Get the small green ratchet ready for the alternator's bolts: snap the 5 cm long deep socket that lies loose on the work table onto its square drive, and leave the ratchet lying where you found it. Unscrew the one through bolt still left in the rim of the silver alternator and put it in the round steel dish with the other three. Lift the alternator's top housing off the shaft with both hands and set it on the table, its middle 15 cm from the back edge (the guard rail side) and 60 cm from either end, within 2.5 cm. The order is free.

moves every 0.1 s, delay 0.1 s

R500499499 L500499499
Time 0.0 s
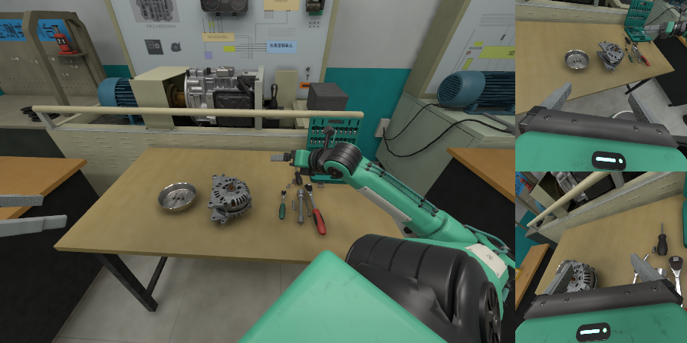C538 R523595389448549570584541534110e624607307 L403571312546561564585489449110e364604214

R500497499 L500497499
R500491499e500492501 L500492498e500493500
R500484498e500484501 L500485498e500486499
R500478498e500479502 L500478498e500480500
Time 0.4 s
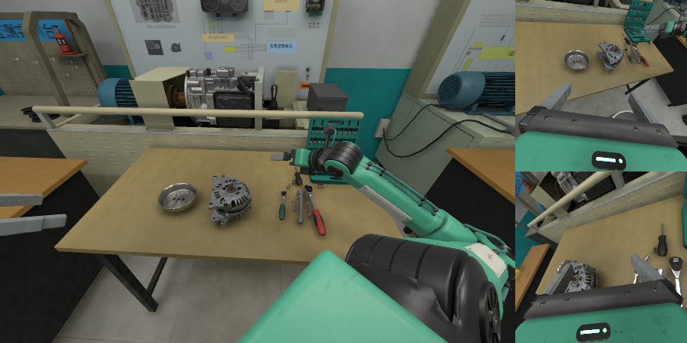C538 R523595389448549570584541534110e624608307 L403570311546561564585489449110e364605214

R500473498e500477504 L500474498e499477503
R500475499e500478503 L500475499e500478502
R500478499e500478502 L500478499e500479501
R500478499e500479501 L500479498e500480500
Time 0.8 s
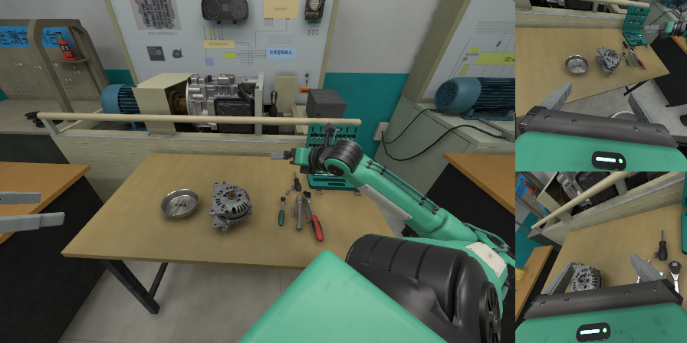C538 R523594389448549570584541534110e624606307 L403569312546561564585489449110e363603215

R500477499e500478502 L500478498e500479500
R500479498e500479501 L500479498e500480500
R500479498e500479501 L500479499e500480500
R500479499e500479501 L500480499e500480500
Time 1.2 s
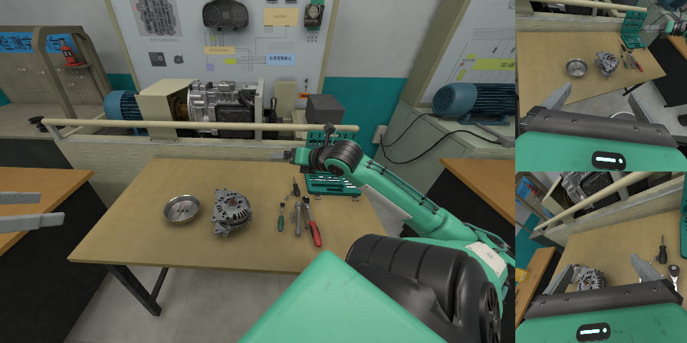C538 R523593389448549570584541534110e624607308 L403569311546561564585489449110e363604215

R501479499e500479501 L500480498e500480500
R501480499e500480500 L500481498e501482500
R500484498e499482498 L500485498e502484498
Re499489499 L500492499e501491498
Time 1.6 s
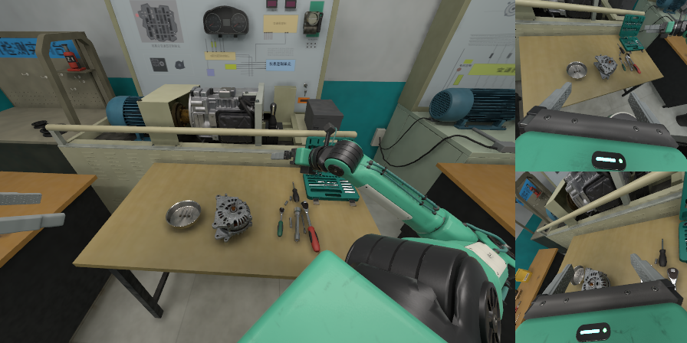C538 R523595389448549570584541534110e624607307 L403570311546561564585489449110e364604214

hold
R500499499
hold
L500498498
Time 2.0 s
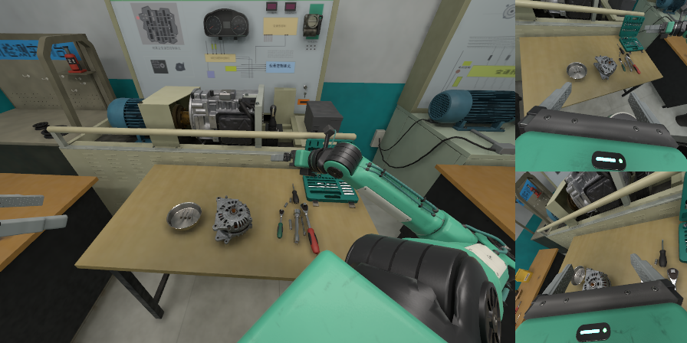C538 R523595389448549570584541534110e624607306 L403571312546561564585489449110e364604214

R500498498500500500460
R501503498498500499460
R502511498494500497460
R503520498489501496460
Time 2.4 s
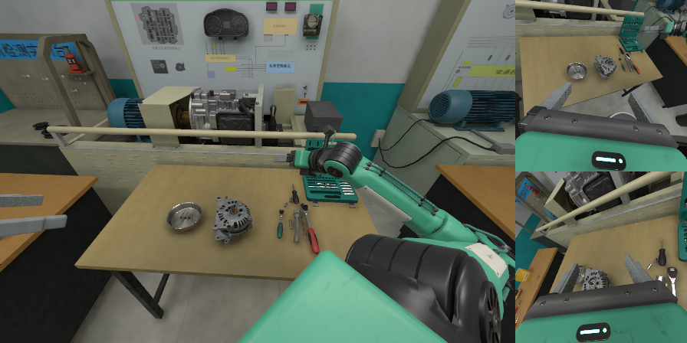C538 R523597389448551568585541533076e624606307 L403571312546561564585489449110e364604214

R504527498485501495460
R506530498483500494474
R506529497483500493500
R505529497483501493500
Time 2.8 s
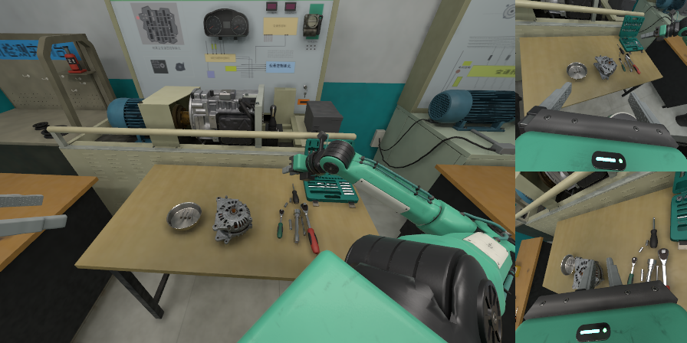C538 R525611388455572553589540522022e626599312 L403571312546561564585489449110e364604214

R505529497483501493500
R506530497483501493500
R506529497484501494500
R505528497484500494500
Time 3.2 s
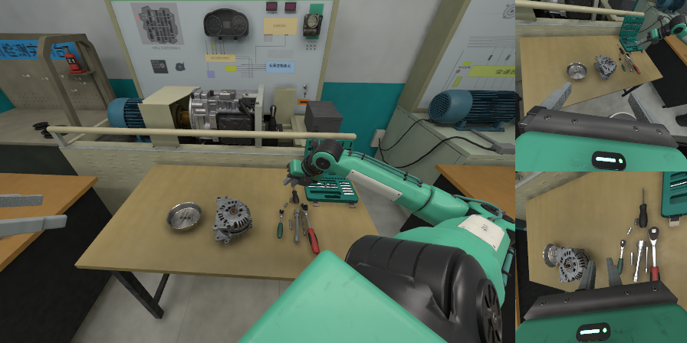C538 R527623388462586535593536512022e625593318 L403571312546561564585489449110e364604214

R505527496483500493500
R506527496483501493500
R506527497484501494500
R506527497484501494500
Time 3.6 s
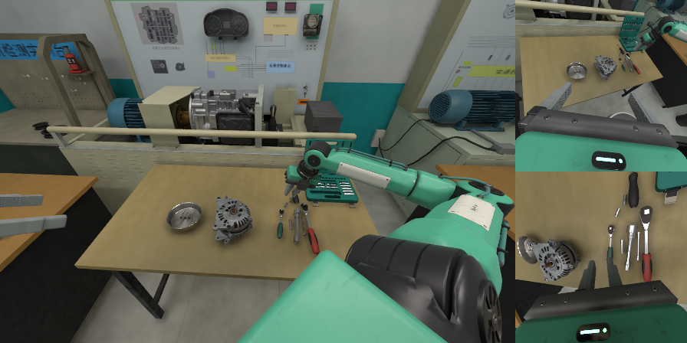C538 R530636387472595512596528503022e623584327 L403571311546561564585489449110e364604213

R505527496483500494500e483453534
R505526496483500493500e473431542
R508524497484501493500e460422546
R509524498484501493500
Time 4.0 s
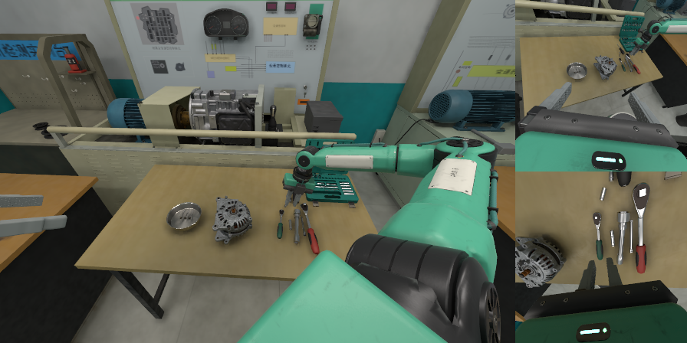C538 R532648386482597487598518497022e615564341 L403571311546561564585489449110e363604213

R506525497484501494500
R505525497484501494500
R505525496484500494500
R503519496487500495500e455499523
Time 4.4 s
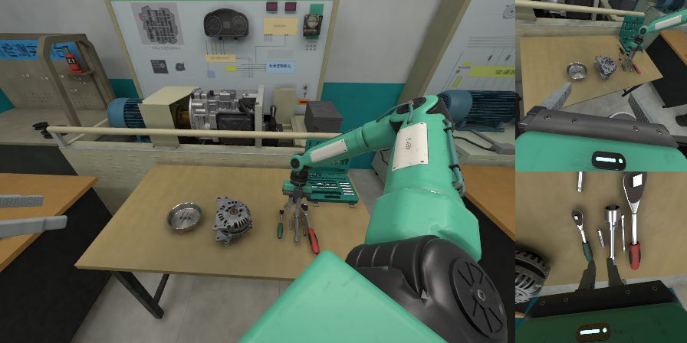C538 R535662385492591460600505492022e589547360 L403571311546561564585489449110e364604213

R501511496492500497500e456491519
R499506493493499499500e441481519
R502504496495500498500e421473518
R502500503500501498500e439481511
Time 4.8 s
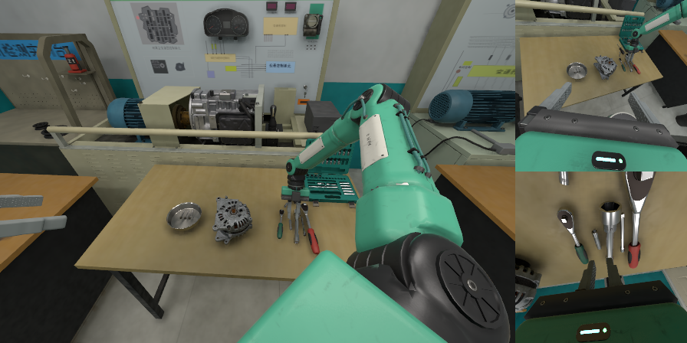C538 R535666383495586450600501492022e573543366 L403571311546561564585489449110e363604213

Re475493503
hold
hold
R500498499
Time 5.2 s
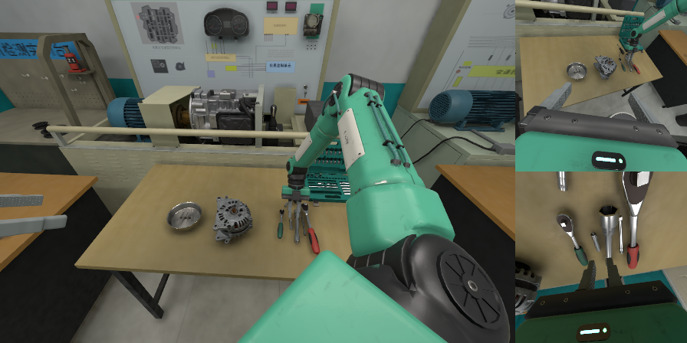C538 R536666384495587451600500491022e558537369 L403570311546561564585489449110e364604213

hold
hold
hold
hold
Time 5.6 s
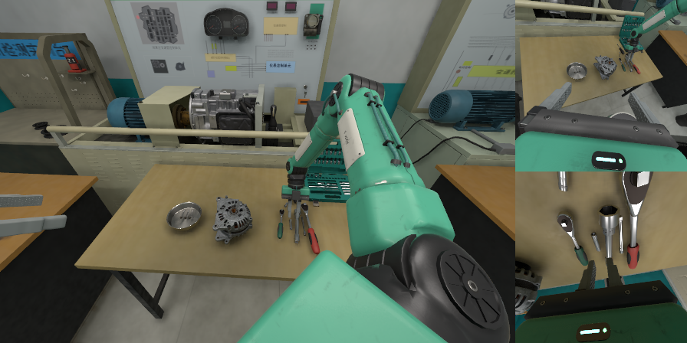C538 R536666384495587451600500491022e558537369 L403571311546561564585489449110e364604213

hold
hold
R500499498
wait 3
R500480499e513491496
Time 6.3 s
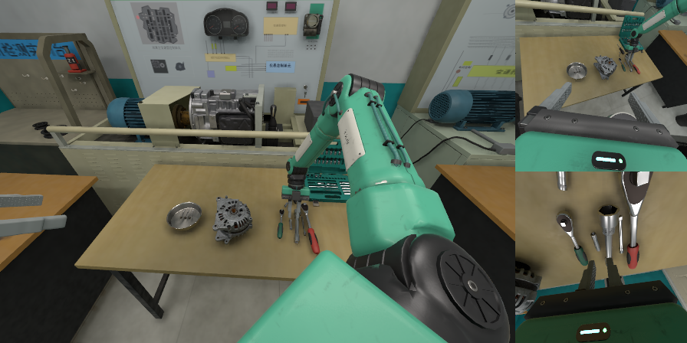C538 R536666384495587451600500491022e558537369 L403571311546561564585489449110e364604213

R500461499e532481489
R500453499e540481485
R500456498e537488485
R500472499499500500500e522495491
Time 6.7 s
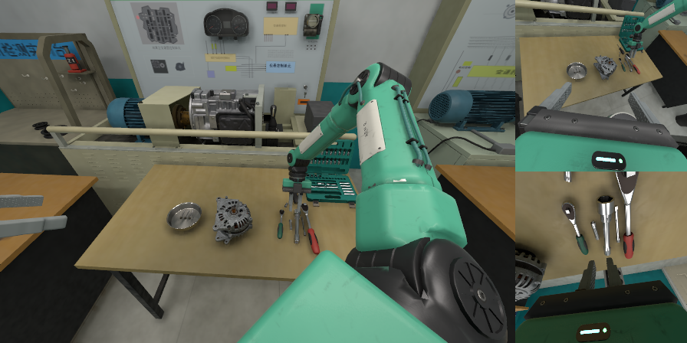C538 R536653384495587451600500491022e570531364 L403571311546561564585489449110e364604213

hold
hold
hold
R500498498
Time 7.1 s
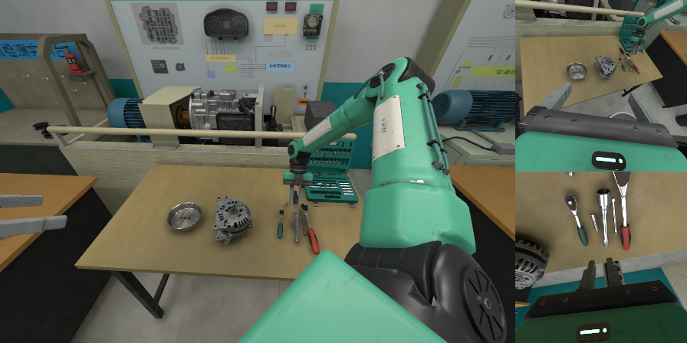C538 R536647384495587450600500491022e576529362 L403571311546561564585489449110e364604213

hold
R500498497
R500497497
hold
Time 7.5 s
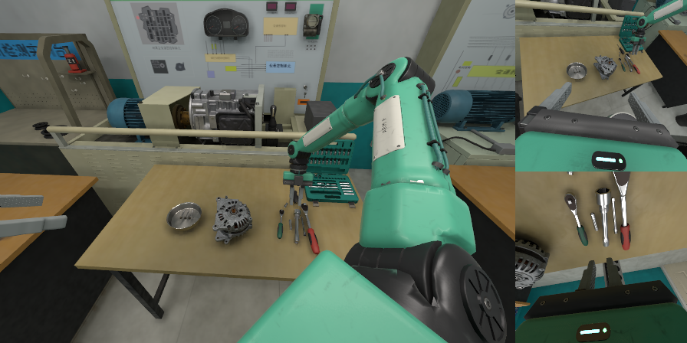C538 R536646384495587450600500491022e576529362 L403571311546561564585489449110e364604213

hold
hold
R500498499
R502497500501501500500
R506495501
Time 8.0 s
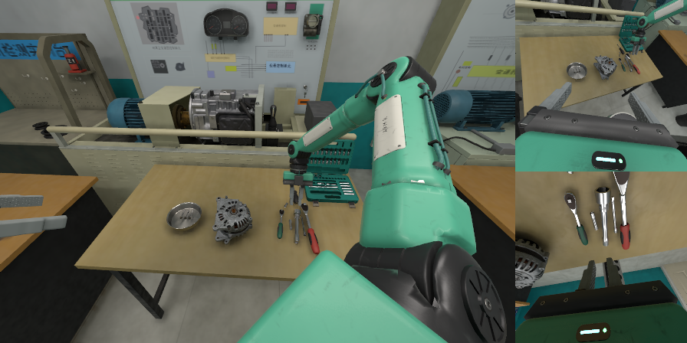C538 R536646384495587450600500491022e576529361 L403571311546561564585489449110e364604213

R509493501501501500500
R512491501500502499500e512501495
R515489502500503499500e517502493
R518489502501503500500e519502492
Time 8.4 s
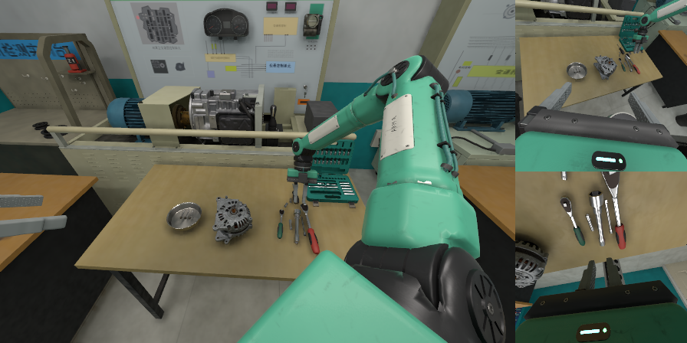C538 R540643385495587451599500489022e581528359 L403571311546561564585489449110e364604213

R519489501501503500500e522503490
R520490500500503499500e523505489
R521491499500503499500e524507488
R521493497500503500500e526511487
